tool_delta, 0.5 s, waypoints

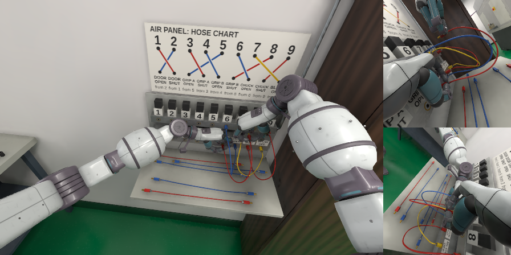R 251 466 512, 22 96 17, -96 18 22, 0, tips 24 45 133, 28 72 136, 9 55 79. L 183 605 595, 59 81 7, -81 59 -4, 0, tips 25 -45 133, 28 -71 135, 9 -56 79. Base. Camera 708, 3 63 78, 100 -4 0

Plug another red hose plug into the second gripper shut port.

R500500500500500501500t501508496i501492496m500500500 L492502495501492501501t502483492i503517490m500500502 B500500501
